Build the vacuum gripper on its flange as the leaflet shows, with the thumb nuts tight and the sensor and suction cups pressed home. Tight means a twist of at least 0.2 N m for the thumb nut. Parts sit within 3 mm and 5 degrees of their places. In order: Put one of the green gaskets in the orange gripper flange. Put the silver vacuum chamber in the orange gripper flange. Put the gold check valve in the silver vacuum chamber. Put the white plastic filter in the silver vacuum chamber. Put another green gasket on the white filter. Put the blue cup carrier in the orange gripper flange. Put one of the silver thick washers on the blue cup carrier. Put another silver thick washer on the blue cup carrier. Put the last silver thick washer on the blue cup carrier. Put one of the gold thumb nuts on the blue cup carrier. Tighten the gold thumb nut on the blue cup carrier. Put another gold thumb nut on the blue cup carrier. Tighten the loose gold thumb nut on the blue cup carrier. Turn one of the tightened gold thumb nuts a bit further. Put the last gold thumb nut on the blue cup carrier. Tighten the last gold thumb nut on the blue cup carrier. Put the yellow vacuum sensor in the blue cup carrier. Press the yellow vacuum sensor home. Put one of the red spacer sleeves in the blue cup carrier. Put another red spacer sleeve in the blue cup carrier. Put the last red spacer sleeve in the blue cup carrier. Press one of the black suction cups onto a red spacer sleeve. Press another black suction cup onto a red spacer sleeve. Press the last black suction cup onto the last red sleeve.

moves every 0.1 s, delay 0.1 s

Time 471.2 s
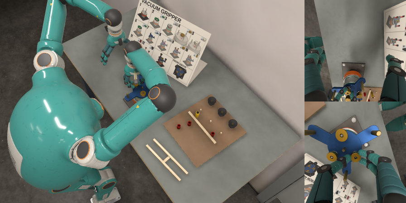C560 R478785446500600500401500485017t500482645i512515646m488516646e505707378 L456781486499600500582501557126t500584640i512417641m488417641e393726526

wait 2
Rt500508497i500494498m500494498
Rt500503499i500498499m500498499
Rt500499500i500501500m500501500
Rt500498500i500502500m500502500
Rt500497500i500503500m500503500
Rt500497500i500504500m500504500
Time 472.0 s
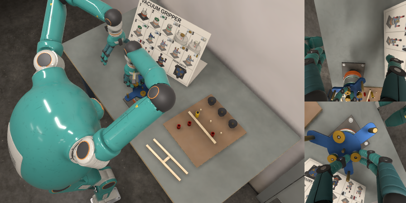C560 R478784446500600500400500497021t500480645i512518647m488518646e505707378 L456781486499600500582501557126t500584640i512417641m488417641e393726526

Rm500503500
Rt500499500
Ri500502500m500502500
R500498499
R500496500t500499500
